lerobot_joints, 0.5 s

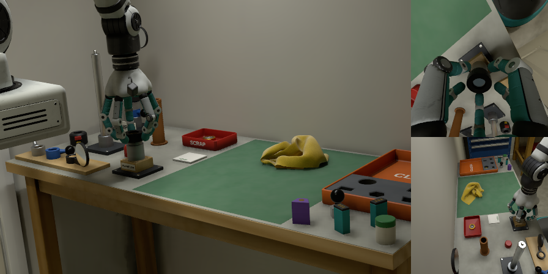R joints -26 34 115 0 31 -72, 487 210 93, 0 0 -100, -13 99 0, 60, tips 0 -38 146, 36 -11 146, 22 31 146, -22 31 147, -35 -11 146. Torso joints 780. Base. Camera -351 -1066 469, 61 75 -25, 76 -65 -8
{"j1.pos": -25.9, "j2.pos": 33.7, "j3.pos": 114.7, "j4.pos": 0.4, "j5.pos": 31.5, "j6.pos": -72.0, "grip.pos": 38, "thumb_x.pos": 0.0, "thumb_y.pos": -37.7, "thumb_z.pos": 146.3, "index_x.pos": 35.7, "index_y.pos": -11.2, "index_z.pos": 146.2, "middle_x.pos": 22.2, "middle_y.pos": 30.6, "middle_z.pos": 146.3, "ring_x.pos": -22.4, "ring_y.pos": 30.5, "ring_z.pos": 146.7, "little_x.pos": -35.5, "little_y.pos": -11.4, "little_z.pos": 146.3, "t1.pos": 780.0, "forward.pos": 0.0, "left.pos": 0.0, "turn_left.pos": 0.0}

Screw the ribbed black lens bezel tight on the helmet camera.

{"j1.pos": -25.9, "j2.pos": 33.8, "j3.pos": 114.5, "j4.pos": 0.4, "j5.pos": 31.6, "j6.pos": -133.5, "grip.pos": 38, "thumb_x.pos": 0.0, "thumb_y.pos": -37.1, "thumb_z.pos": 146.3, "index_x.pos": 35.7, "index_y.pos": -11.1, "index_z.pos": 146.1, "middle_x.pos": 22.3, "middle_y.pos": 30.7, "middle_z.pos": 146.2, "ring_x.pos": -22.3, "ring_y.pos": 30.4, "ring_z.pos": 146.8, "little_x.pos": -36.1, "little_y.pos": -12.2, "little_z.pos": 146.3, "t1.pos": 780.0, "forward.pos": 0.0, "left.pos": 0.0, "turn_left.pos": 0.0}
